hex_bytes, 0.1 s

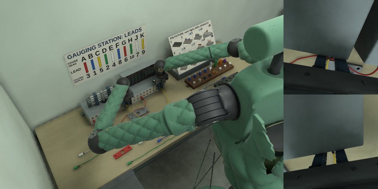R 71 1285 1309, 0 100 0, 84 0 54, 18. L -180 1286 1147, 0 100 0, 84 0 54, 18. Base. Camera 1332, -4 72 70, 100 5 0

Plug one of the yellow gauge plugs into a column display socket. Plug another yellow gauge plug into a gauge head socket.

7F18027E3800800800D687F48067EA800800800D68800800800
